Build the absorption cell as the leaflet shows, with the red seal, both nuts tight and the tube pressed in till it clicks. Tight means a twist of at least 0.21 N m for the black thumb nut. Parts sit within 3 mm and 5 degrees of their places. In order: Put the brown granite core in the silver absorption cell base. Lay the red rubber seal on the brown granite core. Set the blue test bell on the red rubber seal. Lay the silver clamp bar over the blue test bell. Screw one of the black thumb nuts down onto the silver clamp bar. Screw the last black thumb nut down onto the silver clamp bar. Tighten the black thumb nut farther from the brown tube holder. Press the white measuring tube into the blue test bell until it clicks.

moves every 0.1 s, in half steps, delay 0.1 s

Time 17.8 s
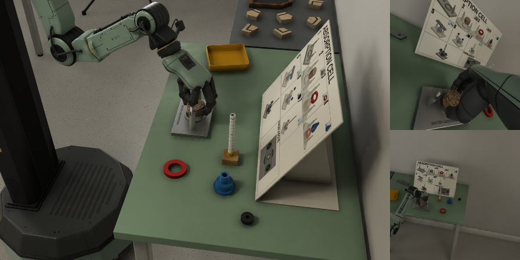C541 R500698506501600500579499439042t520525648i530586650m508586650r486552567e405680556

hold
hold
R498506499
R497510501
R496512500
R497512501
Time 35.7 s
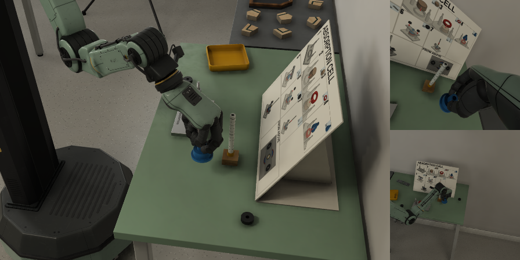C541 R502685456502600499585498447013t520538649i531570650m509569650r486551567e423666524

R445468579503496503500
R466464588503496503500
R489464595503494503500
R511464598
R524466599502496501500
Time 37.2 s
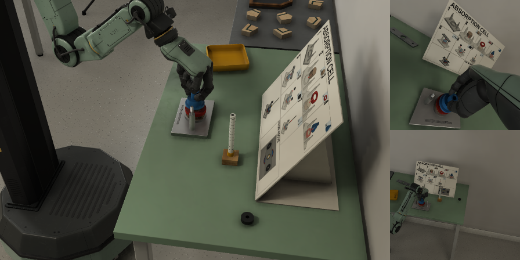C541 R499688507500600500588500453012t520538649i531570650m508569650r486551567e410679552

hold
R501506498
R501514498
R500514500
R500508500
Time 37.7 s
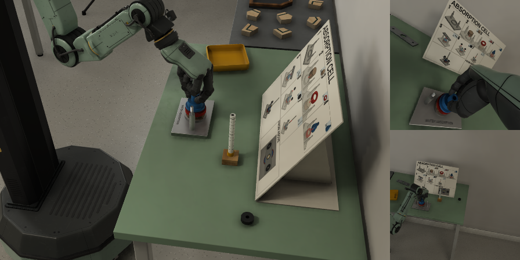C541 R500690506500600500589500453012t520538649i531570650m508569650r486551567e408679553

hold
R500502500
hold
hold
R500502500
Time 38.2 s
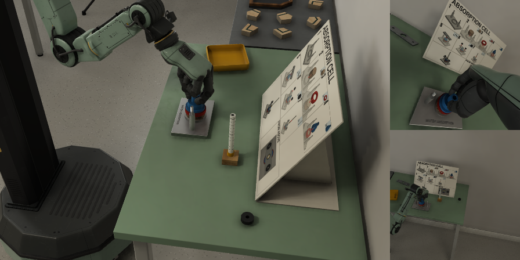C541 R500691506501600500589500453012t520539649i531570650m508569650r486551567e408679553

R503502499
hold
R500502500
hold
hold
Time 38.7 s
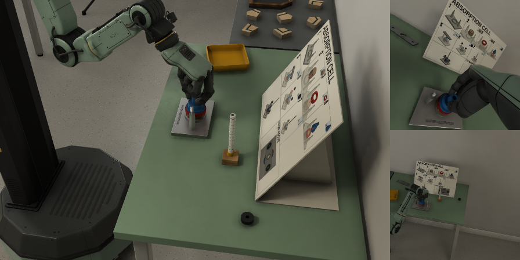C541 R500691506500600500588500453012t520538649i531570650m508569650r486551567e408679553

R500500500
hold
hold
R497500501
R496498500
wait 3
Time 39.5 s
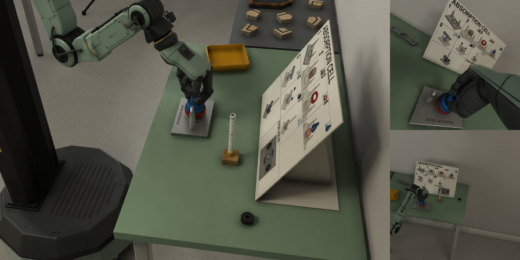C541 R499691506501600500589499453012t520538649i531570650m508569650r486551567e408679553

R503500499
R504500500
hold
hold
Rt500512496
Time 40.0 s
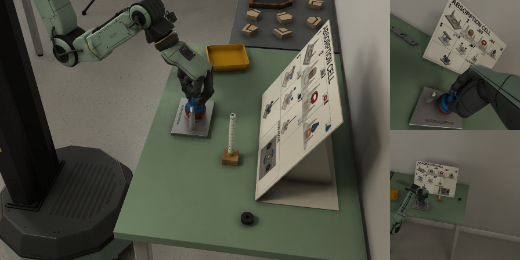C541 R500691506501600500588500453012t520538649i531570650m508569650r486551567e408679553

hold
hold
R500502500500502500500t500509498i499494498m500497499
R500502500500504500500t500503499i500498499m500499499
R500500500500506500500t501500500i500501500m500501500
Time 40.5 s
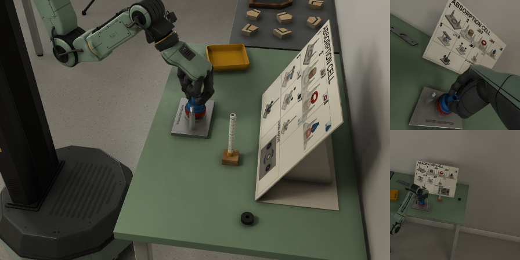C541 R500691506501600500588500452013t519538648i531570650m508570650r486551567e408679553

Rt501500500
R500496500500502500500t501500500i500501500m500501500
R500490500t500499500i500501500m500501500
R500484500t500497500i500503500m500503500
R502478501t500493500i500509500m500509500r500499504
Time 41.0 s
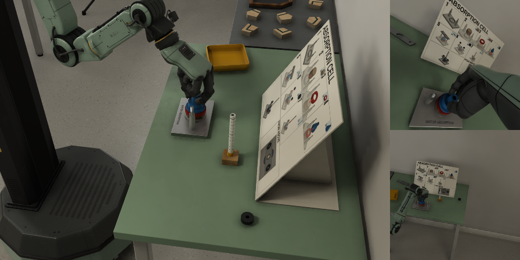C541 R500689506501600500587499450017t520536649i531572650m508572650r486551567e409679553

R508476506t500491500i499512500m500511500r500499506
R518476514499498502500m500509500r500499506
R526472520499496502500t500498500i500504500r500499506
R532466522500496500500r500499506
R526470520500496500500r500498505
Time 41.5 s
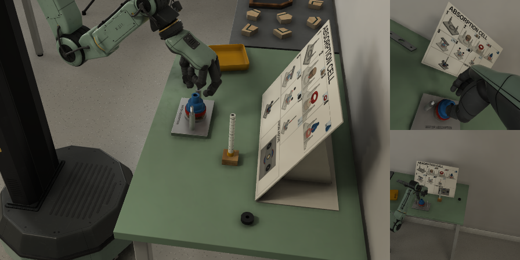C541 R504682509500600500588500452037t520527649i531584650m508584650r486550575e416677551

R520478515500496500500r500499503
R510488508
hold
R500500500
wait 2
Rt499496501i499506501m500496497
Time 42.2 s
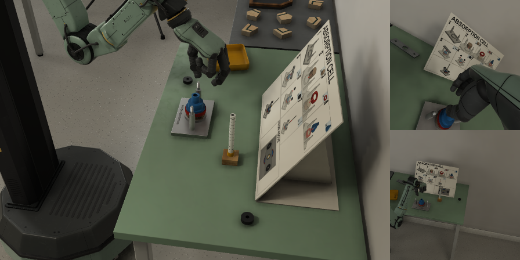C541 R508678512500600500589500454037t520528649i531584650m508584650r486548579e419676550

Rt499484502i496520502m499480484
Rt500472501i493532500m499473465
Rt501467498i493529498m500477454
Rt501474497i493521496m501490460
Ri495510497m501497477
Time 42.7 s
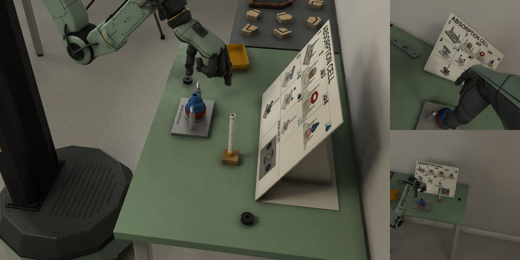C541 R508678512500600500589500454076t520492649i523621650m507553600r486548579e419676550

Rt500495499m500499490
Rm500499497
hold
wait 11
R509506519t500503501i500491502
R522512542t500506501i500487502
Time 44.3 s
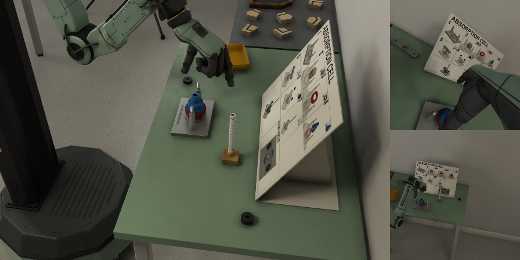C541 R508678512500600500589500454083t520487648i520625648m508552590r486548579e419676550

R533518561t500509501i500486501
R542520576500498500500t500510500i500489500
R546522582t500511500i500490500
R545524584t500511500i500490495
R544524586t499510500i500489489
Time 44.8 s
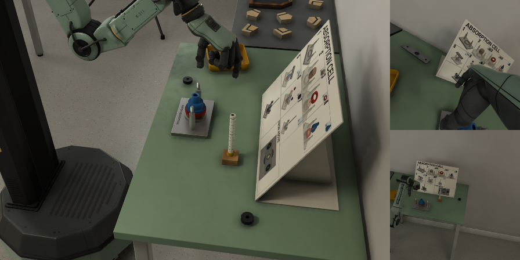C541 R518683529500600499589500454060t520500649i520606650m508552590r486548579e422676557

R547522585501498498500t500510496i502490484
R556524578t500510489i501497492
R567524567t501510484i501497492
R580524548501498498500t501510489i500498498
R588524533t500510502i502489494m500500497r500500498
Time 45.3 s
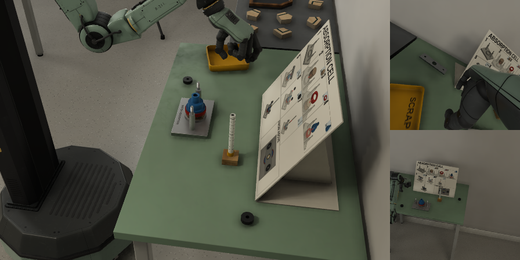C541 R533690551500600499589500455035t521518639i521592635m508552590r486548579e429673564

R593522521501498498500t500499501i500500499m501500500r500500501
R595522516t500499498i500501500r500500501
R592520513t501497492i499505501m500500501
R588520513
R582520512501498498500
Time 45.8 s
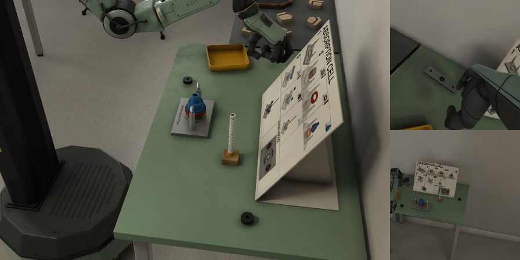C541 R560697558499600500590501456029t521522632i522589632m508552590r486548580e451659567

R573520511
R560520508
R537524505500500496500
R517524501
R506514496
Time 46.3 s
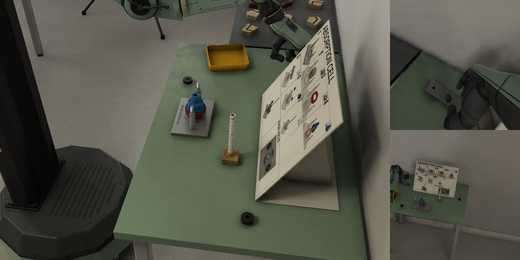C541 R576704562499600500590501457030t522522630i522590631m508552589r486548580e462648568

hold
R501500498
hold
hold
R498516499
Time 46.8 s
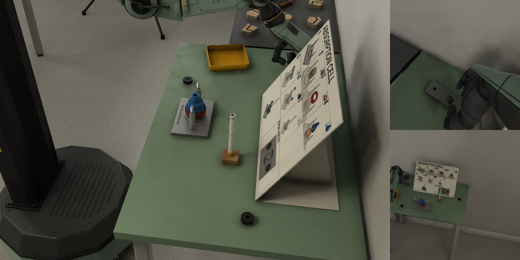C541 R577705561500600500590500457030t522522630i522590631m508552589r486548580e462648568

R498534499
R500538500
R501532498
R500518500
hold
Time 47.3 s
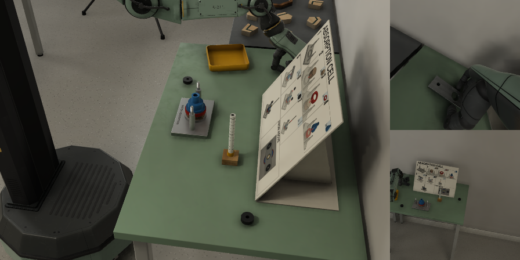C541 R577712561501600500590499457030t522522630i522589631m508552589r486548580e462648568

Ri500501500
hold
R498506499t500502499i500499500
Rt501505499i501495500
hold
Ri501495500
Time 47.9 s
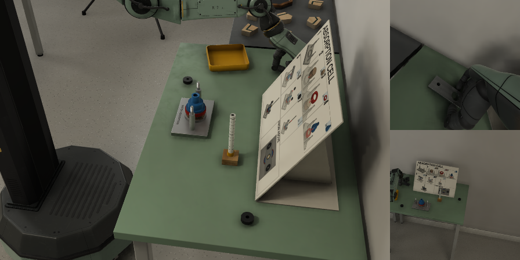C541 R577713561501600500590499457026t522525629i522587630m508552589r486548580e462648568

Rt500504500i500495500
Ri500495500
Rt499500500i500500501
Rt500506498i501493498m500500498r500500498
Rt501515495i502486494m500500496r500500496
Rt502521492i503480490
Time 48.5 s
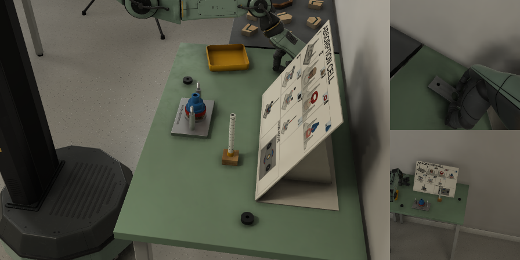C541 R577713561501600500590499457020t522528629i523582630m508552588r486548579e462648568

Ri503481491m500500496r500500496
Rt502522492i504479491m500500496r500500497
Rm500500496r500500497
Rm500500496r500501497
Rm500500496r500501497
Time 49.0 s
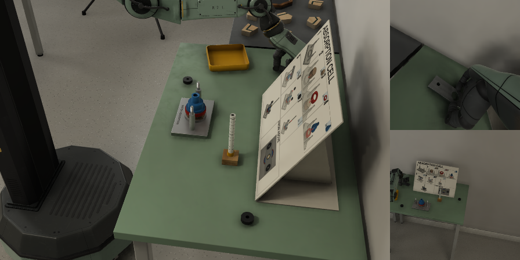C541 R577713561501600500590499457019t522529629i523583630m508552582r486549573e462648568

hold
Rm500501497r500501497
R500500500
R500482500
R500456500m500501499r500501498
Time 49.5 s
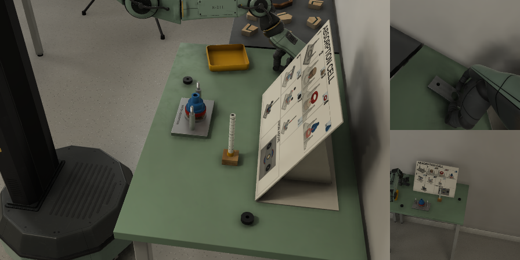C541 R577711561500600500590500457020t522529629i523582630m508554577r486550569e462648568

R502424501
R501406503
R497398501
R490400498
R468418493501498503500
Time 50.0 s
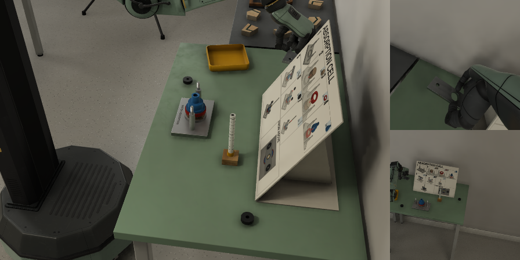C541 R576687561501600500590499457020t522529630i523582630m508554576r486551567e462648568

R446438488502496501500
R425466482502494501500
R412488478501492503500
R405502478501490503500
R402504476501492503500
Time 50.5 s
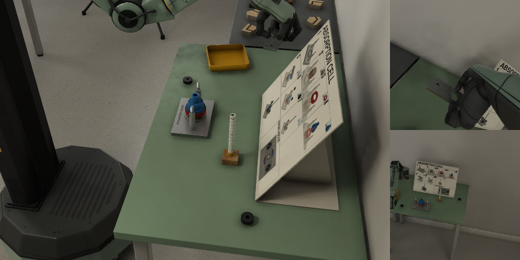C541 R558679557501600501592499462020t522529630i523582630m508554576r486551567e452658566

R399504477501492503500
R398504475501492503500
R402506465501492503500
R409506453501490503500
R420504438501490503500
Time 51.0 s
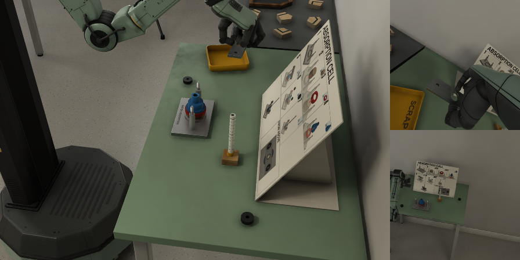C541 R528680548502600501595499470020t522529630i523582630m508554576r486551567e428673561

R432504424501492503500
R440506414502492501500
R444506411502492501500t503522490
R446506410501492503500
R448502411501492503500
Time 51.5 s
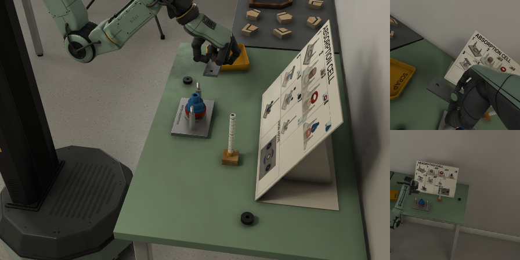C541 R512681527502600503597499477020t523529630i523582630m508554576r486551567e419676554

R447504413502492501500
R450506418500492500500
R461514438500494500500
R478522465
R493520486499500502500
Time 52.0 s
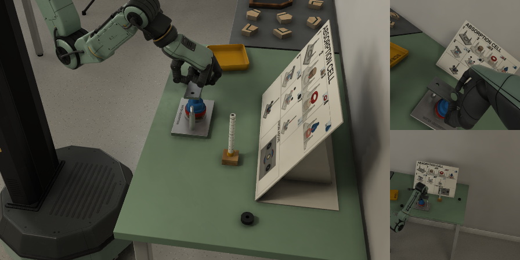C541 R499685506502600504599499484020t524529630i523582630m508554576r486551567e412677546

R500508496
hold
hold
hold
R500504500502498501500
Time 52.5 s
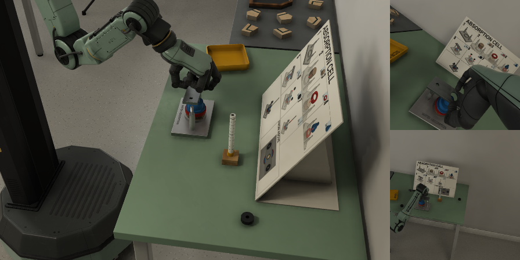C541 R499686506501600504599500484020t524529630i523582630m508554576r486551567e412677546

R501508498506496502500
R502510496507496503500
R502508496506498502500
hold
hold
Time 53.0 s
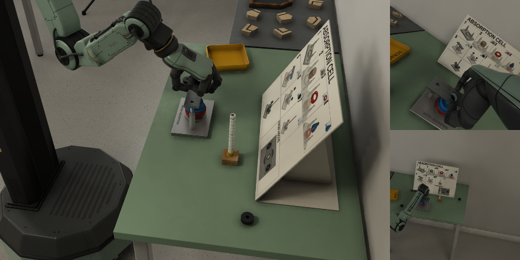C541 R500688505499600508599502487020t524529630i523582630m508554576r486551567e413677544

R497500501
hold
R500500500
hold
R500502500503498499500
R500504500
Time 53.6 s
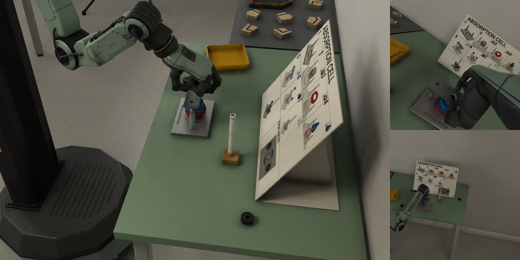C541 R499688505499600508599502486020t524529630i523582630m508554576r486551567e413677545

R500504500
R502504501
hold
R499502502
hold
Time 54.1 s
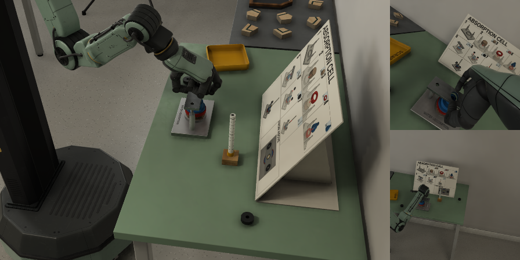C541 R500690505499600509599502487020t524529630i523582630m508554576r486551567e412677545

R497500501
R498500499500502500500
R499500497500500500500
R501500498
R503500499500498500500
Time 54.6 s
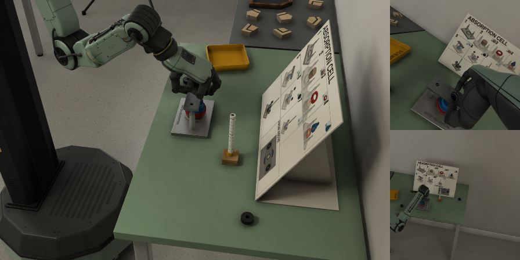C541 R499690505500600509599502487020t524529630i523582630m508554576r486551567e412677545

R504500502
R501500503500502500500
hold
R499502502
R500502500
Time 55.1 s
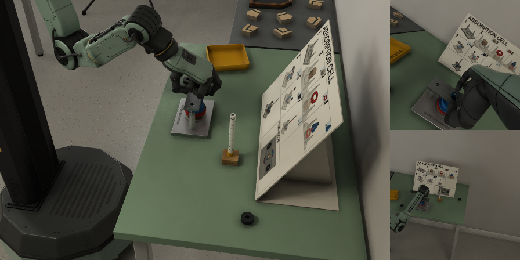C541 R500690505500600509599502487020t524529630i523582630m508554576r486551567e412677545

hold
hold
R500498500500498500500
hold
hold
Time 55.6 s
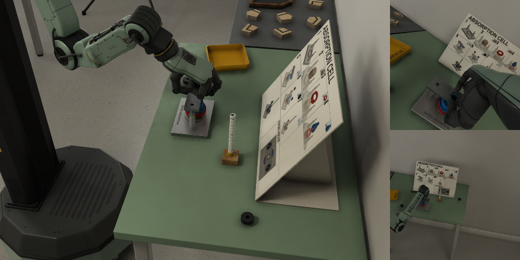C541 R500690505499600509599502488020t524529630i523582630m508554576r486551567e412677545

R500500500
R500502500t500522490
hold
R498502499
R498502499
R500502500
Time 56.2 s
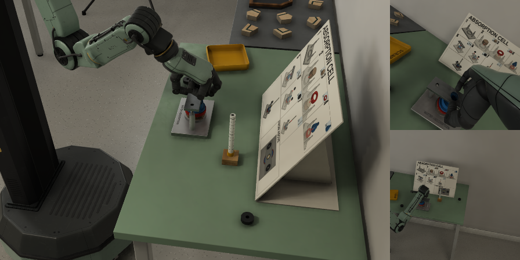C541 R500691505499600509599502488020t524529630i523582630m508554576r486551567e412677545

R500502500
hold
hold
hold
R502508501503502499500
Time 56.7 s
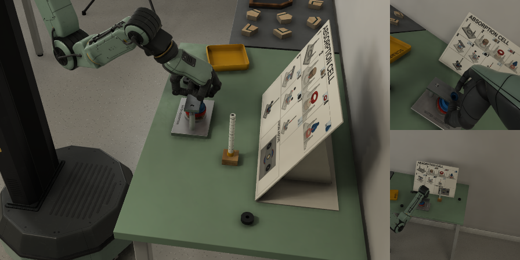C541 R499692505499600509599502488020t523529630i523582631m508554576r486551567e411677545

R502514501505502498500
R500512500
R500504500
R501502503
R499502502
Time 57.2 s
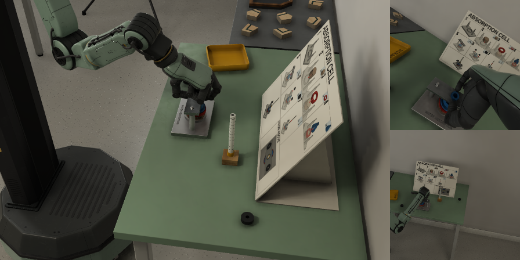C541 R500694505500599512599501487020t523529630i523582631m508554576r486551567e410677546

hold
R498502499
hold
R501502498
hold
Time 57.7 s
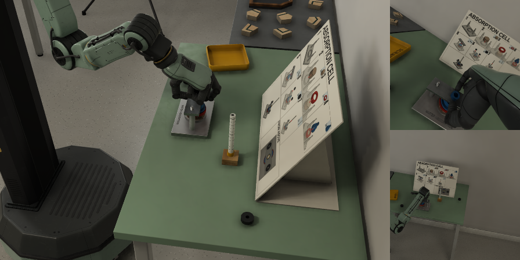C541 R499695505500599512599501487020t523529630i523582631m508554576r486551567e410678546

R503500499
R502500501
hold
R499502502
R499504502
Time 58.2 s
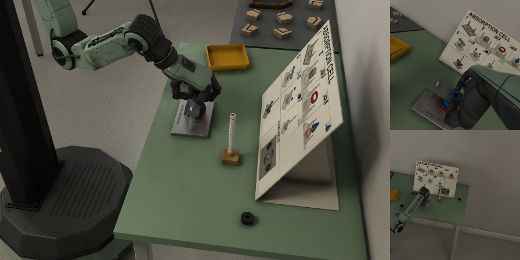C541 R500695505501599512599501487020t523529630i523582631m508554576r486551567e410678546

R500506500
R500504500
R500502500
hold
hold
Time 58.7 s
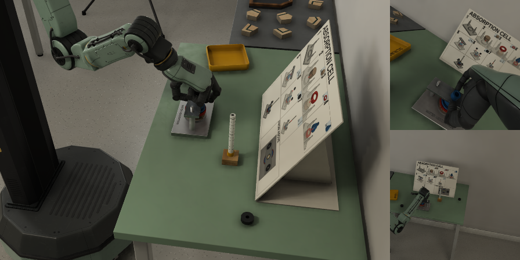C541 R500696505501599512599501487020t523529630i523582631m508554576r486551567e410678546

R500500500500504500500t500517493i502484493
R500500500500506500500t500506498i501494498
R500500500500504500500t500499500i501500500
R500500500500504500500i501501500
R500498500t501499500i500501500
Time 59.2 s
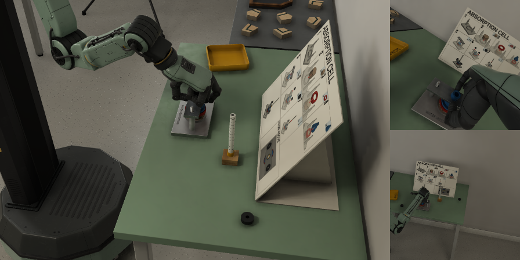C541 R500696505501599512599501483021t523528630i524583631m508554576r486551567e409678547

R499492502t500499500i499501500
R500484500t500496500i499503500
R499480502t499493501i499507500m500499504r500499504
R500478511t499495501i499507501m500500507r500497507
R497476523500498500500m500500507r500498509
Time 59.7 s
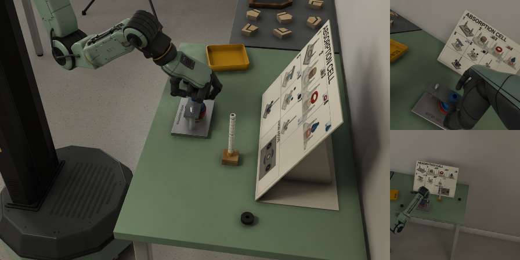C541 R499692506501599512598501483029t523523630i523588631m508554578r486550569e410678546

R495470533500496500500m500500507r500499507
R495466537500496500500t499500500i499500500m500499506r500500505
R497470533502496501500m500499505r500500503
R497478523502496501500
R499488513r500500501
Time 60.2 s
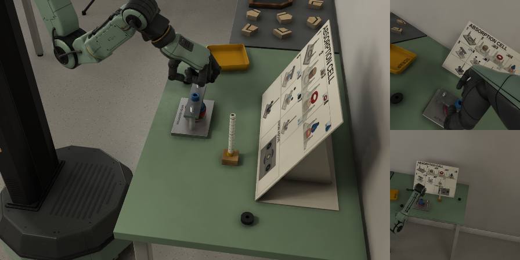C541 R498684515501599512599501486031t521522630i521591632m508553589r486549579e411678548

hold
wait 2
Rt500499501i500501502m500500501
Rt501494509i501509511m499501514
Rt501483516i502521517m498512537
Rt500472516i506528514m499546555
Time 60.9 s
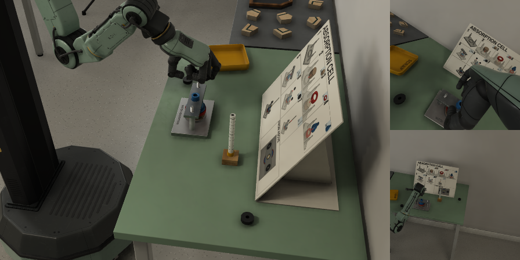C541 R498684515501599512599501486038t522518636i522598640m507552599r486549580e411678548

Rt501474508i506519506m501562544
Rt498484500i507507501m502552520
Rt498493498i504504499m502532502
Rm501515499
hold
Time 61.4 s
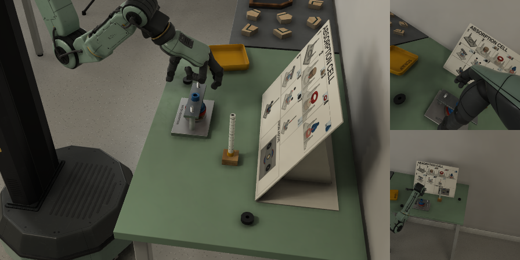C541 R498684515501599512599501486115t520488648i530623650m508621650r486549580e411678548

hold
hold
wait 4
R500496500t500502501i500499500m500499500
R500480506t500509501i500493501m500496500
R497466518t500512501i500490501m500492500
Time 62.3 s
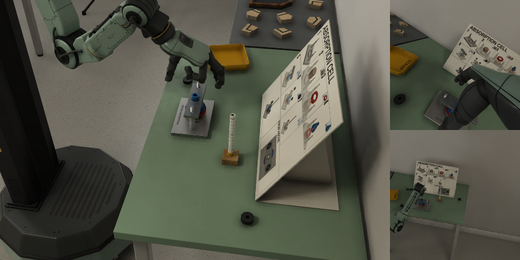C541 R498682516501599512599501486114t520490648i530622650m508624650r486549580e412677547

R494474550496500500500t500513500i500489500m500490500
R489490582491500501500t499511500i500490500m500489500
R486506600488500502500t499511500i500490500m500489500
R487516603491500501500t500511500i501490500m500489500
R488528597491500501500t500511500i500490500m500490500
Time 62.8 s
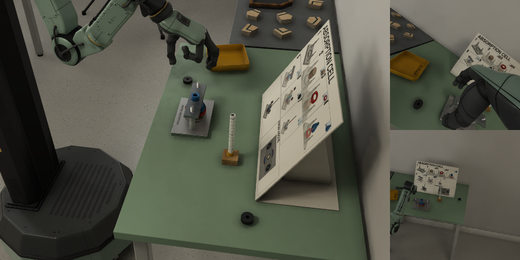C541 R496680534500600505599500486081t519508649i530606650m508609650r486549580e408680555

R488540586491500501500t500511500i500490500m500490500
R492562560t500510500i500489500m500489500
R496578531t500509500i500489500m500489500
R497570512t500501500i500495500m500489500
R499552502t500501500i500496500m500495500
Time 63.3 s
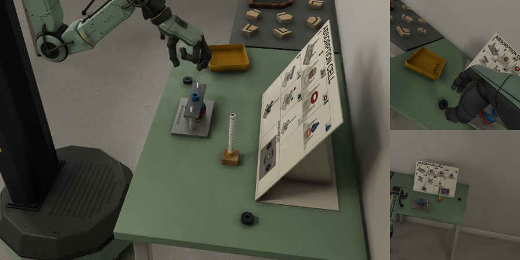C541 R494696551500600500599500486047t519523649i531589650m508590650r486549580e391683565

R501528498t500502500m500497500
hold
Ri500498500m500498500
Rt501508499i500495499m500495499r500500497
R498502499t500501500i500499500m500500501r500500501
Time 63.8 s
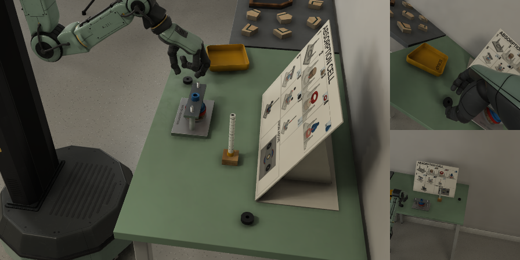C541 R494700551500600500599500486042t519525649i531586650m508587650r486549579e389683566

R498514499i500502500m500501500r500500501
R497528501
R497532501m500501500
R498528499
R500516500
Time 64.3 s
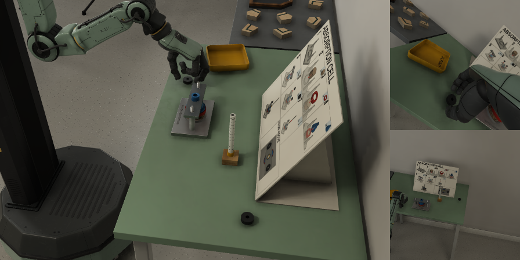C541 R493706551500600500599500486042t520526649i531587650m508587650r486549580e386683566

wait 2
R500500500
Rt500502500i500499500m500498500
Rt500505500i500495500m500495500
Rm500495500
Rt500504500i500495500m500495500
